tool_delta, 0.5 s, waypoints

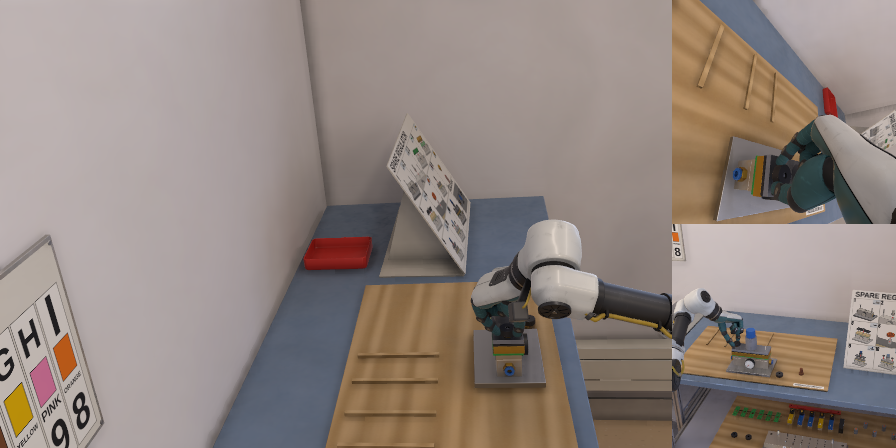R 200 666 1069, 20 93 29, -82 0 57, 10, tips 10 27 125, 17 59 125, 7 45 63, -11 43 56, -22 42 51. Base. Camera 776, -4 39 92, 99 12 0

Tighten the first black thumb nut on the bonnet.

R499500500500500500515t504492500i499515500m500498507r500499504l501498505 B500500500
